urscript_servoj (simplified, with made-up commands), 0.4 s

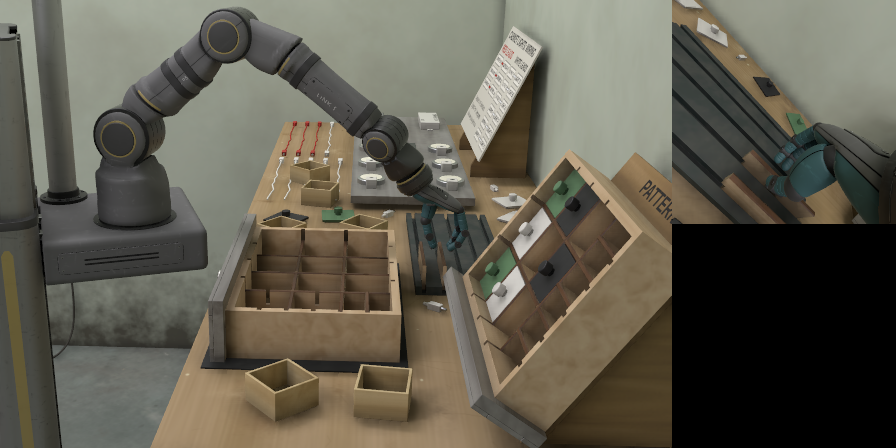R joints 28 40 -2 88 24 18 -30, 560 -256 61, 0 0 -100, 94 -35 0, 17, tips 12 24 104, 18 53 105, 3 54 105. Torso joints 530. Base. Camera -85 -1601 593, 30 90 -32, 95 -31 1
servoj([0.4951, 0.6926, -0.0436, 1.5316, 0.4234, 0.3070, -0.5234])
rq_move(200)
set_thumb([0.012, 0.024, 0.104])
set_index([0.018, 0.053, 0.105])
set_middle([0.003, 0.054, 0.105])
set_torso([0.530])
set_base([0.000, 0.000, 0.0000])

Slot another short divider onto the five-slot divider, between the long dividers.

servoj([0.5172, 0.7260, -0.0152, 1.5363, 0.4324, 0.2662, -0.5475])
rq_move(201)
